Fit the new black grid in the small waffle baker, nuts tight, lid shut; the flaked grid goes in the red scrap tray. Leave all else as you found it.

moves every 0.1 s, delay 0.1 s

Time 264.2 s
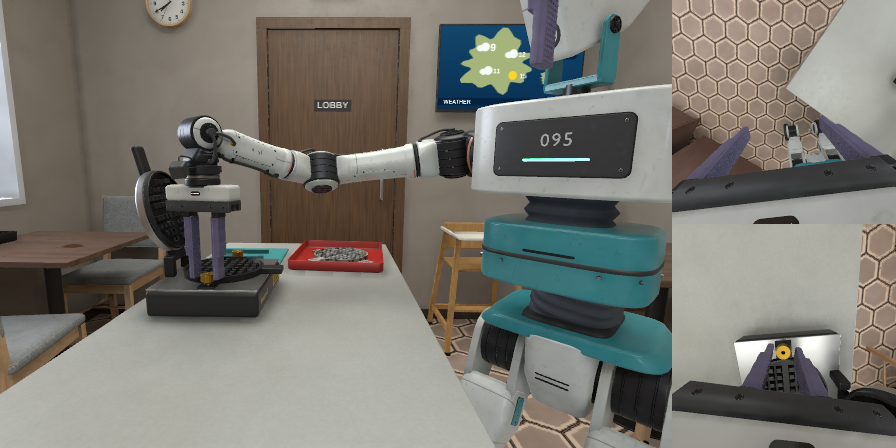C509 R438555423501600500402501519038e490505474 L554481320500600500434500575128e621446320

R500500501500449500500
R500501500500448500500
R500501500500448500500
R500500500500449501500
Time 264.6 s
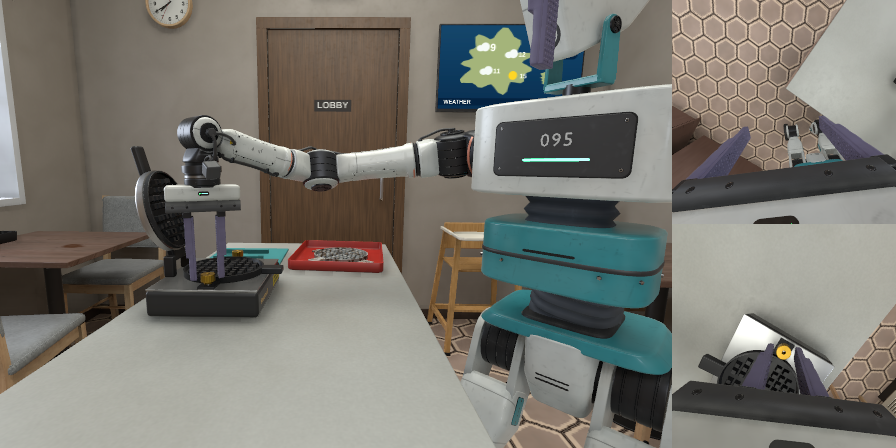C509 R438555423501600500415501447038e490504474 L554481320500600500434500575128e621446320

R500499500500449501500
R500499500500448500500
R500500500500448500500
R500501500500448500500
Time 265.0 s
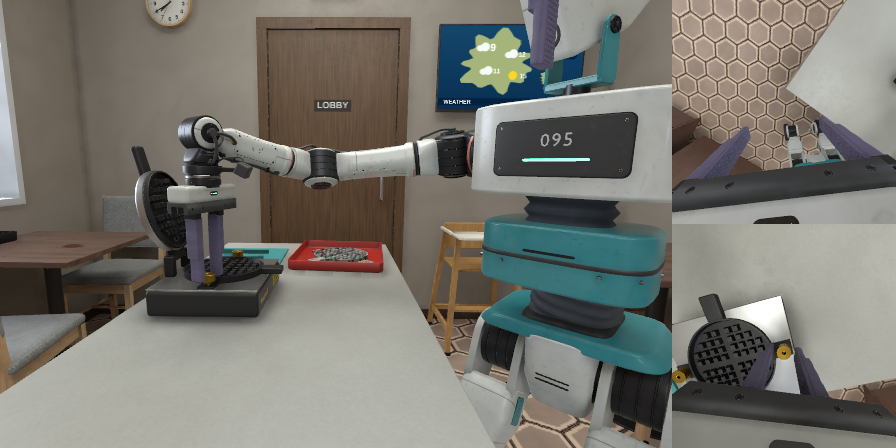C509 R438555423500600501478501403038e490503474 L554481320500600500434500575128e621446320

R500501500500448500500
R499500500500449500500
R500500500500449500500
R500500500500448500500
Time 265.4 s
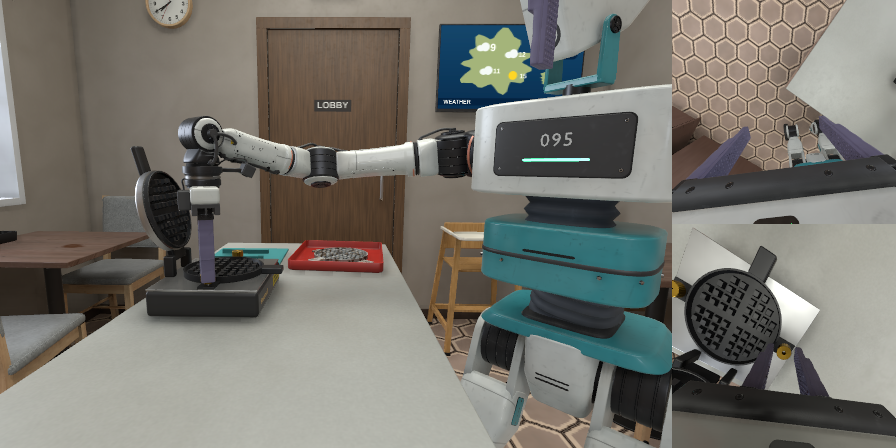C509 R438555423499600500553501415038e490502475 L554481320500600500434500575128e621446320

R500500500500448500500
R500500500500448500500
R501500500500448500500
R501500500500448500500
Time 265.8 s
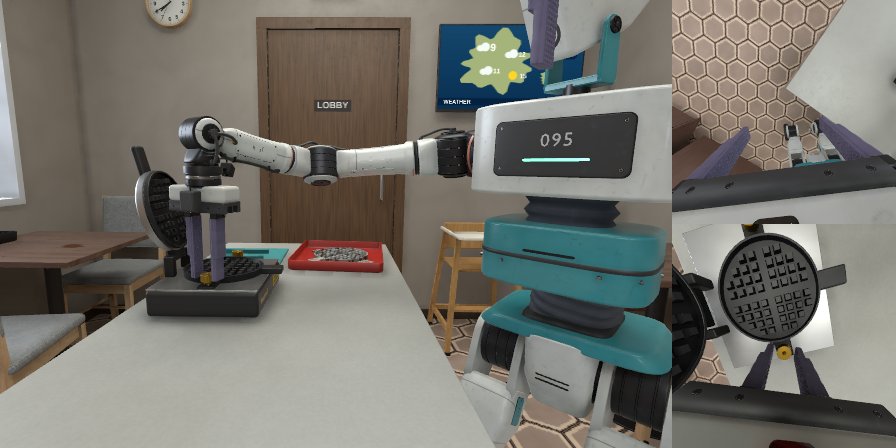C509 R438555423499600500598501478038e490501476 L554481320500600500434500575128e621446320

R500500500500449500500
R500500500500449500500
R500500500500448499500
R500500500500448500500
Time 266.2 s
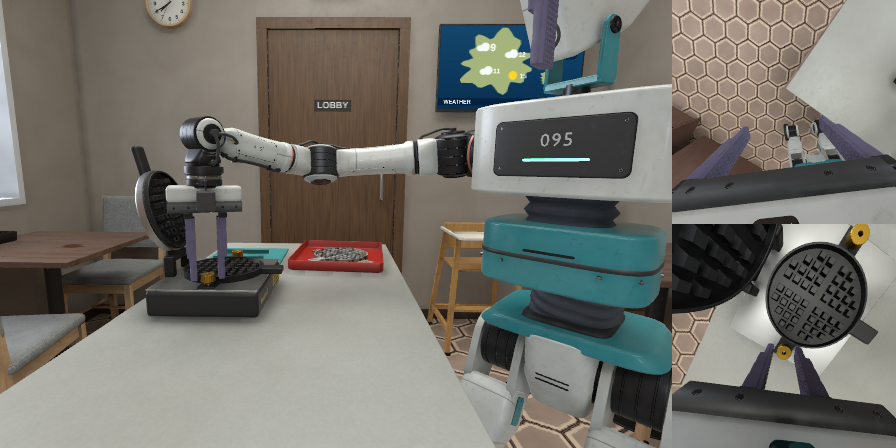C509 R438555423499600499584501554038e490500476 L554481320500600500434500575128e621446320

R500500500500448500500
R500500501500448500500
R500500500500448500500
R500500500500449500500
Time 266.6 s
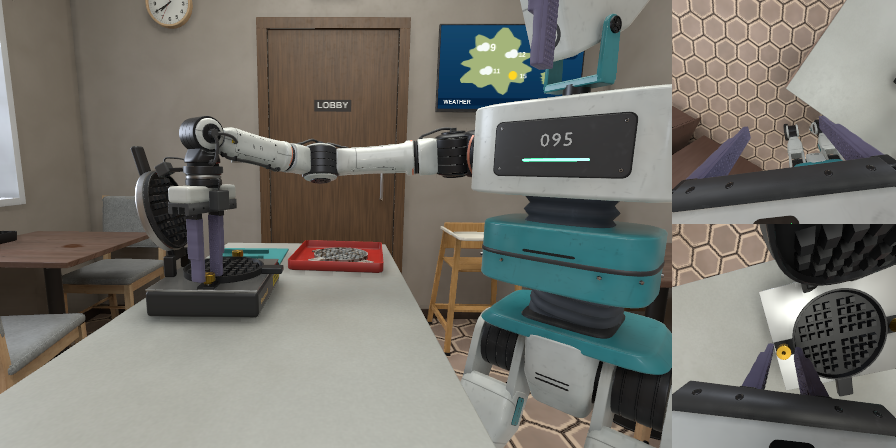C509 R438555423500600499521501598038e490500476 L554481320500600500434500575128e621446320

R500499499500449500500
R500500499500452500500
R500500500500470500500
R500500500501489500500
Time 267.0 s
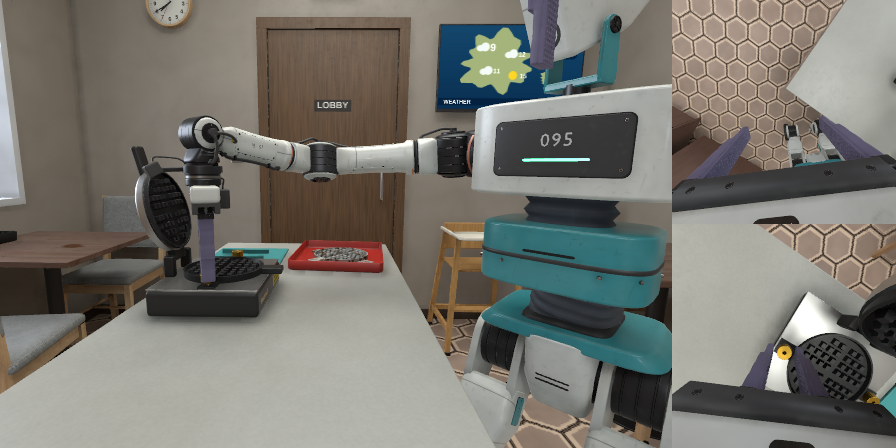C509 R438555423501600499452501587038e490499476 L554481320500600500434500575128e621446320

hold
hold
R500500501
R500500501499501500462
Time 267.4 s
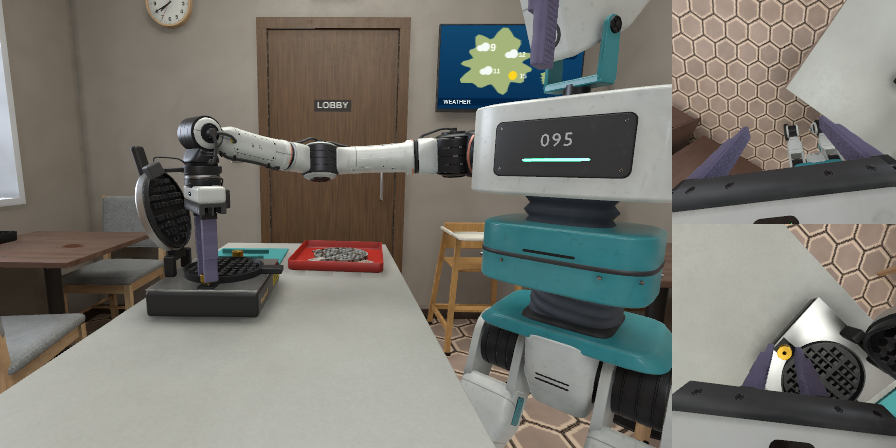C509 R438555423501600500448500585038e490499476 L554481320500600500434500575128e621446320

hold
R500500500500500500500
hold
hold
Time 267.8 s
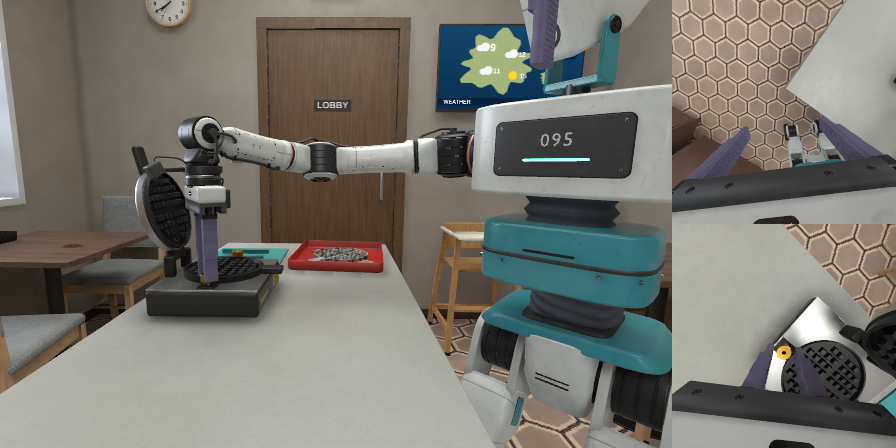C509 R438555423501600500448501586026e490499476 L554481320500600500434500575128e621446320

hold
R500500500500503501500
R500500500500517500500
R500500500500532500500
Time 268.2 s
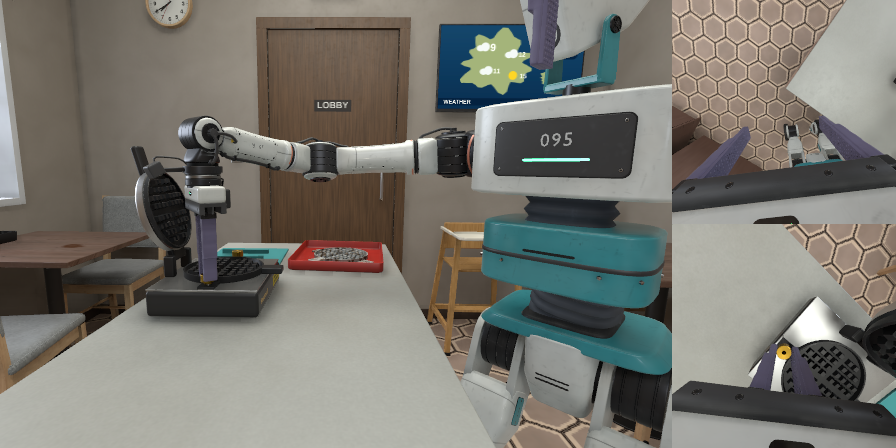C509 R438555423500600499453501588026e490499476 L554481320500600500434500575128e621446320

R500500500500538500500
R500499500500539500500
R500499500500540500500
R500499501500540500500
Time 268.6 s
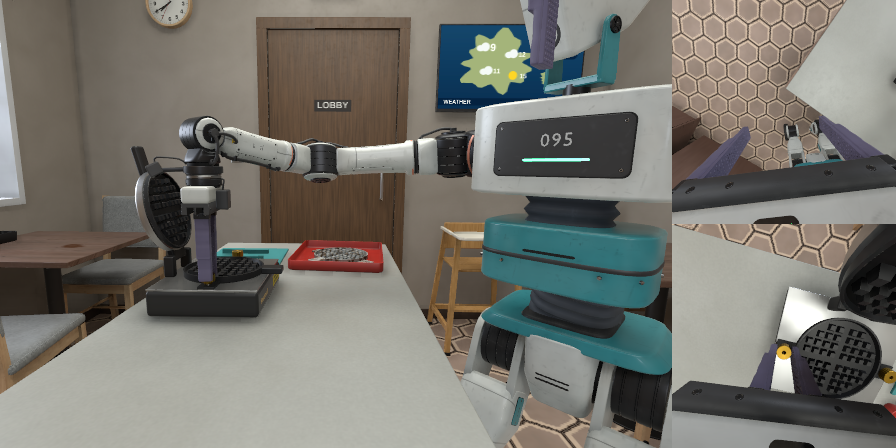C509 R438555423500600499508501600026e490500476 L554481320500600500434500575128e621446320

R500500501500540500500
R500500501500538500500
R500500501500531500500
R500500501500525500500
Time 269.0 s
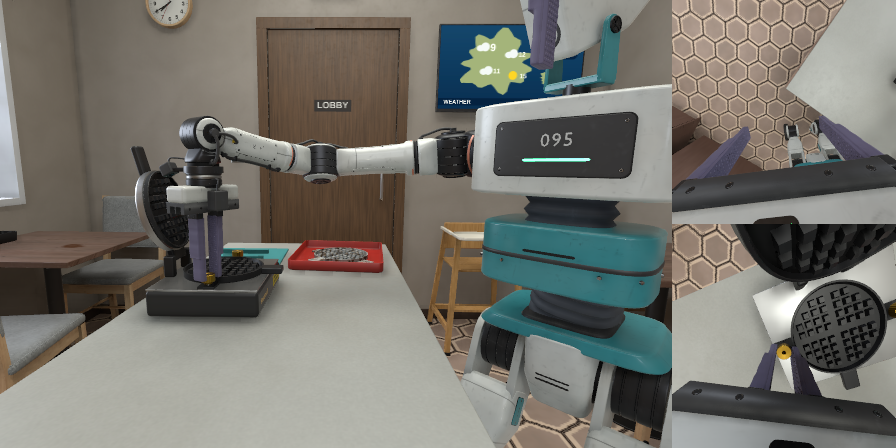C509 R438555423500600499561501579026e490500476 L554481320500600500434500575128e621446320

R500500501500531500500
R500500501500541500500
R500500501500546500500
R500500501500547500500
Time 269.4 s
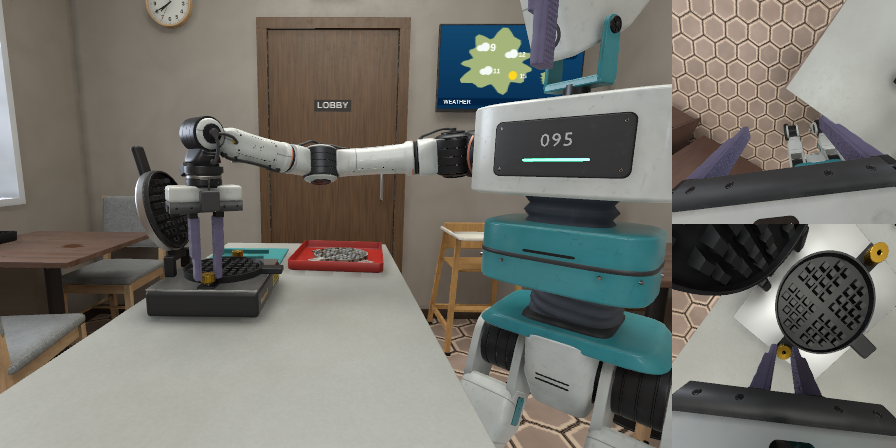C509 R438555423499600499593501537026e490501476 L554481320500600500434500575128e621446320

R500500501500547500500
R501500501500547500500
R501500501500547500500
R501500501500547500500
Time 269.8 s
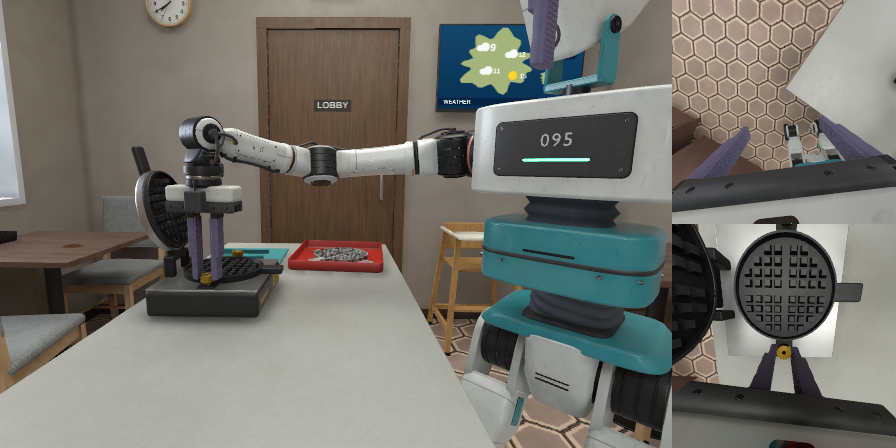C509 R438555423499600500594501467026e490502475 L553481320500600500434500575128e621446320

R501500502500547500500
R500500502500547500500
R500500501500547499500e501498501
R501500501500548499500
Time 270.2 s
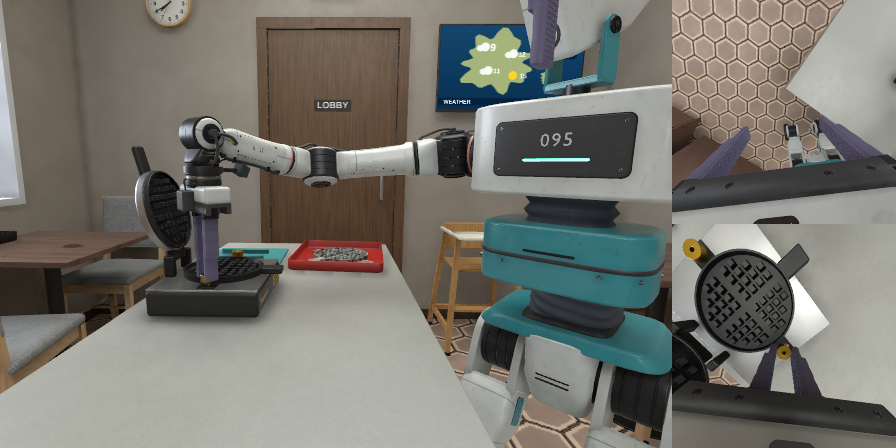C509 R438555423499600500550501413026e490502475 L554481320500600500434500575128e621446320

R501500501500548500500
R501500501500545500500
R501500501500535500500
R501500501500526499500
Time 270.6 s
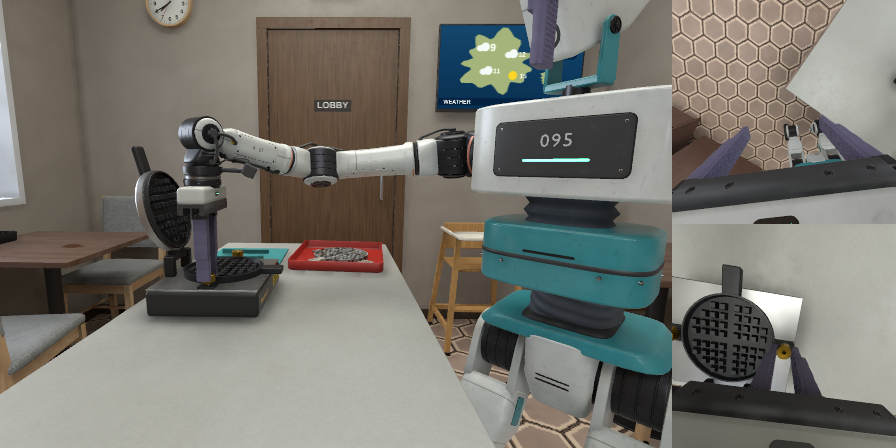C509 R438555423499600501484501401026e490502475 L554481320500600500434500575128e621446320

R501500501500528499500
R501500501500535500500
R501500501500539500500
R501500501500539500500
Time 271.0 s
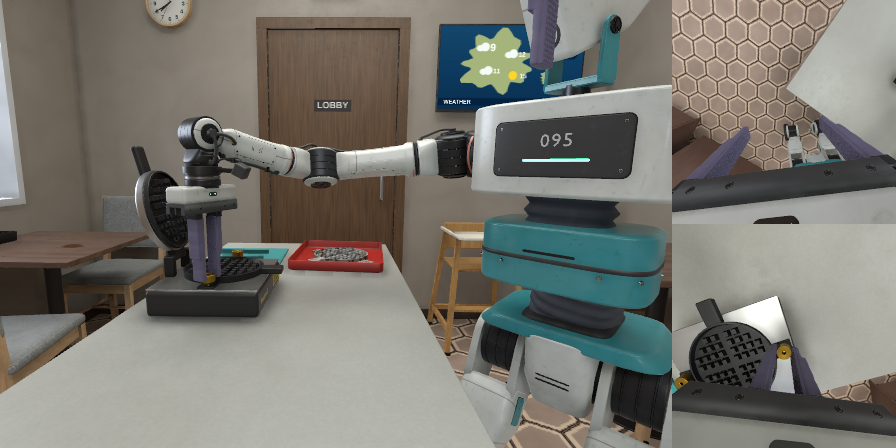C509 R438555423500600501440500420026e490503475 L553481320500600500434500575128e621446320

R501500501500539500500
R501500500500540500500
R501500500500540500500
R501500500500540500500
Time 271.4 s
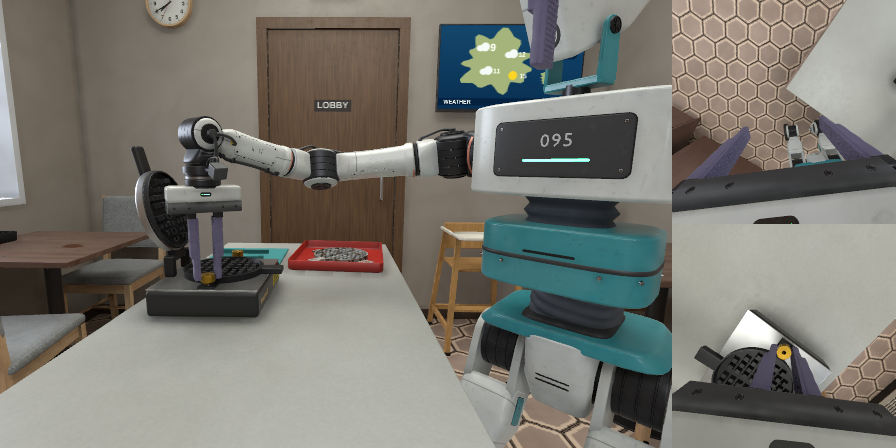C509 R438555423500600501405500468026e490504474 L553481320500600500434500575128e621446320

R501500500500540500500
R501500500500537500500
R501500500500523500500
hold
